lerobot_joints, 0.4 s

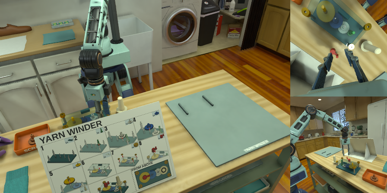R joints -8 40 -30 93 23 54 95, 547 -122 111, -1 0 -100, -81 58 1, 50. Torso joints 381. Base. Camera 1270 -192 740, -74 28 -61, 39 92 -6
{"j1.pos": -7.9, "j2.pos": 39.8, "j3.pos": -29.9, "j4.pos": 92.9, "j5.pos": 23.1, "j6.pos": 54.2, "j7.pos": 95.3, "grip.pos": 36, "t1.pos": 380.9, "forward.pos": 0.0, "left.pos": 0.0, "turn_left.pos": 0.0}

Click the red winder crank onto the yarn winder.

{"j1.pos": 0.1, "j2.pos": 43.6, "j3.pos": -20.5, "j4.pos": 86.4, "j5.pos": 17.4, "j6.pos": 53.0, "j7.pos": 63.0, "grip.pos": 36, "t1.pos": 381.0, "forward.pos": -0.1, "left.pos": 0.1, "turn_left.pos": 0.0}
